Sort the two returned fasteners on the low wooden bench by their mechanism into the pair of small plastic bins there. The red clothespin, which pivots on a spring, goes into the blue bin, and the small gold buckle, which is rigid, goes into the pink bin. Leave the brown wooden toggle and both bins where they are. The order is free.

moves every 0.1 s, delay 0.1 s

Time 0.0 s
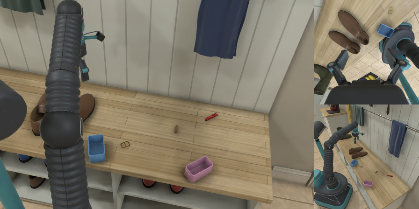C545 R439689480500600500556500417096e448659388

hold
R501501499
R504503498500500500496
R508506497
R512510495500501500490
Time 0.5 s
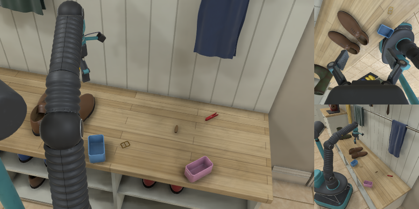C545 R440690480500600500557499418096e449658387

R517515492
R523519490500501500489
R526523490
R528526489500501500492
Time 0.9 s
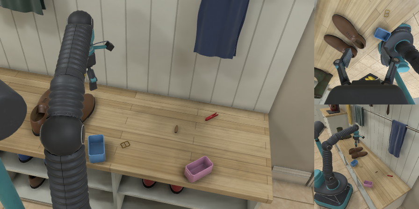C545 R448697476500600499555500417079e450657382

R530530487
R531534487500501499491
R531537487500501499500
R531540487500502500491
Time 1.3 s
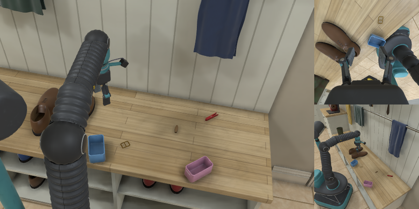C545 R460711471500600499554499416064e452656375

R529541488
R526541490500501499492
R522540492500501499500
R519539493
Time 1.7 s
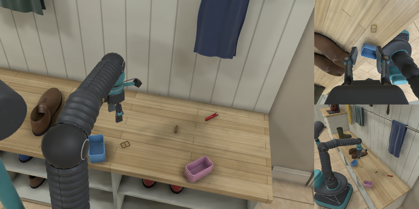C545 R472728466500600499553499415050e454655372

R515537495501501499500
R511534497
R507529498500501500500
R504525498500501500497
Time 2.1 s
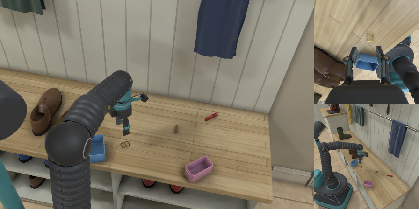C545 R478745463500600499551499414050e456656375

R502519498
R501511499
R500505500
hold
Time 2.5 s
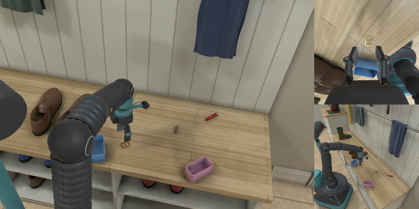C545 R479751463500600500551499414047e456656376

hold
R500500500
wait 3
R501503499
R502506497500501500497
R502511496
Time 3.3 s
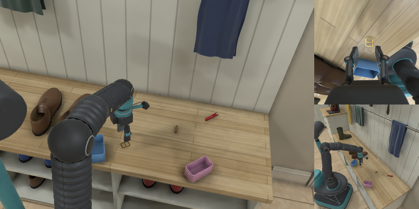C545 R479752463501600500551500414047e456656377

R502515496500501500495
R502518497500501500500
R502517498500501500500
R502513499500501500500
